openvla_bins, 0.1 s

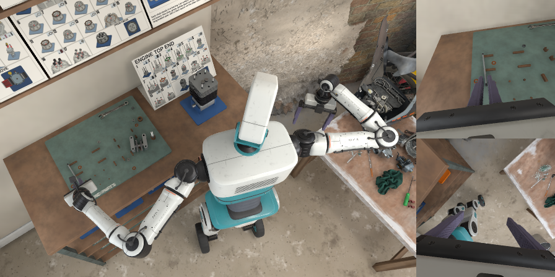R 480 -68 1484, -7 62 78, 97 23 -9, 128. L -609 207 1465, -44 -18 88, 79 -54 29, 13. Base. Camera 1465, 2 -45 -89

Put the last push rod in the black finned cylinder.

128 128 128 128 128 128 255 128 129 130 128 128 128 25 128 128 128
